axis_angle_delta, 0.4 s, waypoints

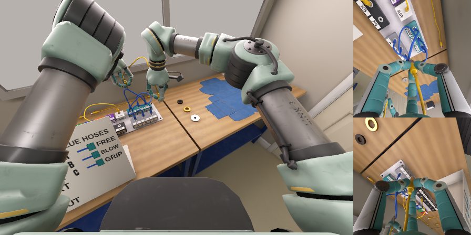R 562 85 242, 7 8 -99, -81 59 -1, 7, tips 0 -13 143, 10 5 143, -10 5 142. L 656 263 257, 17 -12 -98, 84 53 9, 7, tips 0 12 144, 9 -6 143, -10 -5 143. Base. Head 0 46. Camera 110 1 577, 69 0 -72, 0 -100 0

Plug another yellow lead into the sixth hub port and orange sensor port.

right position: 0.0 -0.1 0.1; rotation: 0.67 -0.51 -0.54 0.1; gripper: 1.9; thumb: 0.0 2.4 -1.6; index: -2.6 -1.8 -2.4; middle: 2.6 -1.8 -2.3
left position: -0.1 -0.1 0.1; rotation: -0.30 0.53 -0.79 0.1; gripper: 2.3; thumb: 0.0 -2.6 -1.7; index: -2.8 1.9 -2.5; middle: 2.8 1.9 -2.6
base: -1.3 9.6 7.5
